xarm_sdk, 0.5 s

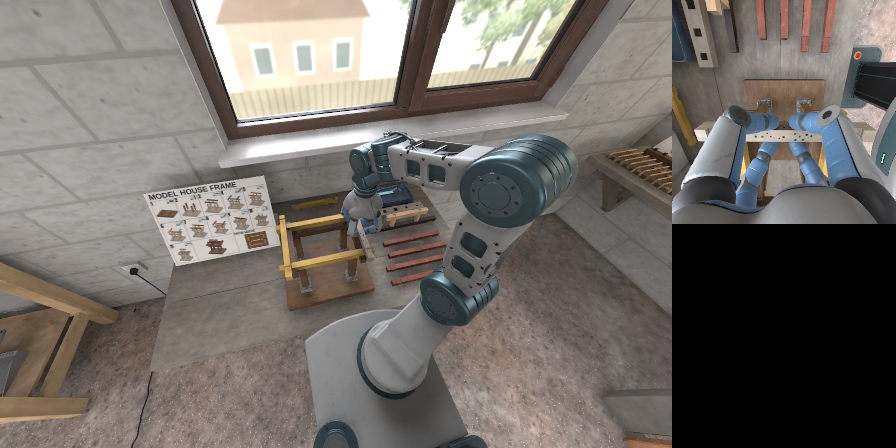R 418 -38 250, 0 0 -100, -70 72 0, 26, tips 0 -22 156, 22 0 156, 0 23 156, -23 0 157. Base. Head -14 52. Camera 13 144 821, 60 -15 -78, -25 -97 0
arm.set_servo_cartesian([418.1, -38.3, 249.6, -180.0, 0.0, -135.7])
arm.set_gripper_position(140)
arm.move_thumb(0.0, -22.1, 156.5)
arm.move_index(22.3, 0.0, 156.3)
arm.move_middle(0.0, 23.3, 156.5)
arm.move_ring(-23.2, 0.0, 156.9)
base.move(0.0, 0.0, 0.0)
head.move(-14.4, 51.7)

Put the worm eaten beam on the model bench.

arm.set_servo_cartesian([419.0, -38.5, 271.5, -180.0, 0.0, -135.7])
arm.set_gripper_position(61)
arm.move_thumb(0.0, -15.4, 153.4)
arm.move_index(12.4, 0.0, 151.5)
arm.move_middle(0.0, 13.1, 151.7)
arm.move_ring(-11.6, 0.0, 151.4)
head.move(-14.5, 51.6)
